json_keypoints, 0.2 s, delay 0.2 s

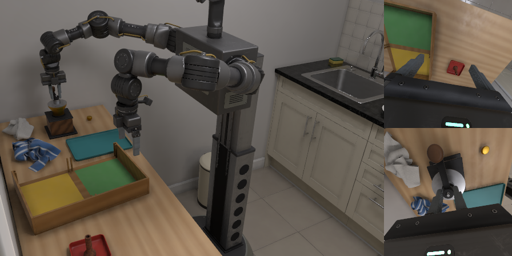R 599 -538 197, 0 0 -100, -100 6 0, 26. L 538 233 326, 0 0 -100, 0 100 0, 110. Base. Camera 957 1265 1010, -48 -73 -49, -85 52 5
{"right": {"points": [599.8, -537.5, 317.1, 622.2, -539.1, 197.0, 576.7, -536.3, 197.2]}, "left": {"points": [538.1, 232.5, 446.4, 538.0, 297.5, 326.5, 538.1, 167.5, 326.4]}, "base": [0.0, 0.0, 0.000]}

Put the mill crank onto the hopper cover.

{"right": {"points": [600.9, -535.9, 314.8, 631.4, -537.9, 194.8, 570.0, -534.2, 194.8]}, "left": {"points": [538.2, 232.9, 446.3, 538.1, 297.9, 326.3, 538.2, 167.9, 326.3]}}
